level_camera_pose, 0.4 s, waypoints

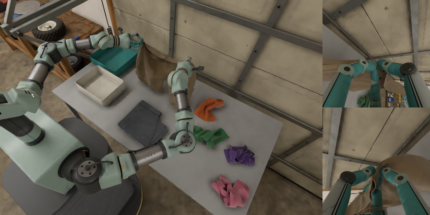R 149 705 774, 32 37 87, -23 92 -31, 1, tips 0 -10 148, 4 5 148, -5 6 147. L -126 708 970, 85 34 41, 22 -92 31, 1, tips 0 10 145, 5 -6 143, -5 -6 143. Base. Camera 1959, 0 83 56, 100 0 0
R537676443532537587477592469001t500500500i500500500m500500500 L469677492585534541522408531001t500500500i500500500m500500500 B500500500

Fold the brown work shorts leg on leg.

R528692430522548585471586459008t500516492i483488487m517487488 L459693479585543530530413540000t500490495i493507495m508507495
